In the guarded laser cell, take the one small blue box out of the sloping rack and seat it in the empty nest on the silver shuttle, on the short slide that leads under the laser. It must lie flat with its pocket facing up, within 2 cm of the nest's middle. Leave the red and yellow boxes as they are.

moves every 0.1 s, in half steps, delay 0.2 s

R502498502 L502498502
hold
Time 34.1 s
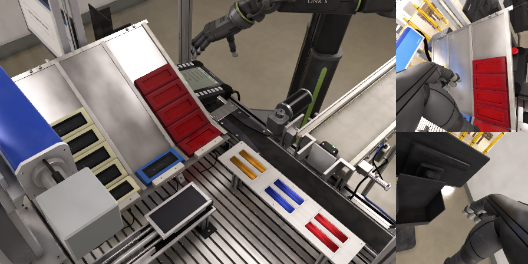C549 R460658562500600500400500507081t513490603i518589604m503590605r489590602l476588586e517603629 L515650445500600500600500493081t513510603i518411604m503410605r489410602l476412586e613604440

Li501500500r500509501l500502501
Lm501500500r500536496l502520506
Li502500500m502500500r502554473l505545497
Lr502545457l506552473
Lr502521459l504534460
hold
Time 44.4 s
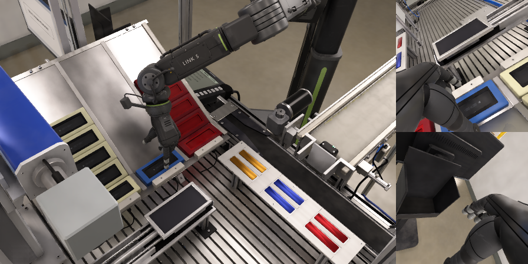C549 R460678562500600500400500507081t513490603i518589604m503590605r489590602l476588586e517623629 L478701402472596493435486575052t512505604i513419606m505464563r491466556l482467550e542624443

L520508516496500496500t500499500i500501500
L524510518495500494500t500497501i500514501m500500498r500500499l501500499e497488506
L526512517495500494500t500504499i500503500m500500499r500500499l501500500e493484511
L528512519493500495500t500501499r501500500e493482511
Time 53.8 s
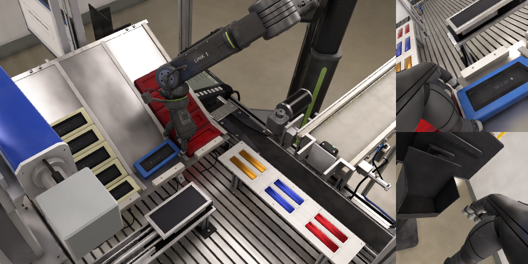C549 R460678562500600500400500507081t513490603i518589604m503590605r489590602l476588586e517623629 L489709415472596494435486575033t514493604i511432605m505463553r491464547l481465542e547620442

L502500504t502458487i507541485m500500499
L502502504t501464490i507538488
Lt499471493i505532492
L502500502t498477496i504526495
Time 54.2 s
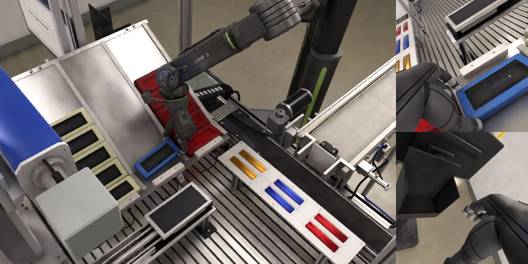C549 R460678562500600500400500507081t513490603i518589604m503590605r489590602l476588586e517623629 L489709415472596495436485575032t515491605i511431605m505463553r491464547l481465542e547620442

Lt498482498i504521497
Lt497485498i503518498
Lt497483498i503519498
Lt498475496i503526495
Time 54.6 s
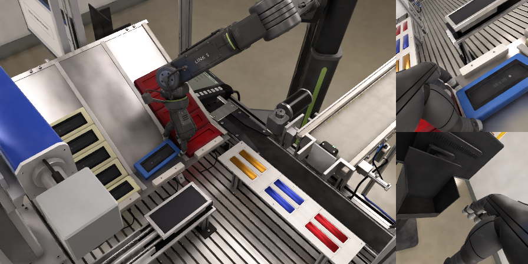C549 R460678562500600500400500507081t513490603i518589604m503590605r489590602l476588586e517623629 L489709415471596495435484575034t514493605i512431605m505463552r491464547l481465542e547620441

Lt500463490i505538488m500500501r500500501l501500501
Lt502454484i507545481
Lt500476496i503525495r500499500
Lt500501500i500499500m500500499r500500499l500500499
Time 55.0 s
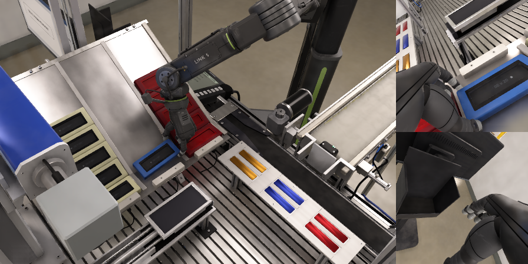C549 R460678562500600500400500507081t513490603i518589604m503590605r489590602l476588586e517623629 L489709415471596495435484575033t514492604i512431605m505463553r492464547l482465543e547620441

L502500504m500500499
Lt500501500i500499500
Lt500501500i500499500
Lt500502500i500499500
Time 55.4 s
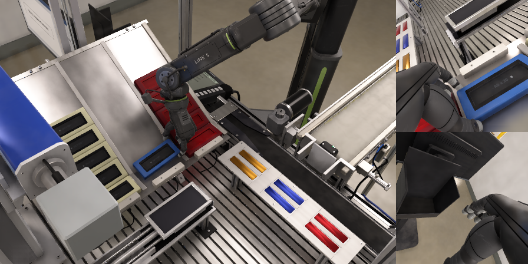C549 R460678562500600500400500507081t513490603i518589604m503590605r489590602l476588586e517623629 L489710415471596495435484575036t514494604i512428605m505463552r492464547l482465542e547620442

Lt499506500i500494500m500501503r500501502l500501502
Lt499504500m500501506r500502505
Li500497500m500501507r500500504l501502505
Lm500500505r500501503l500501503
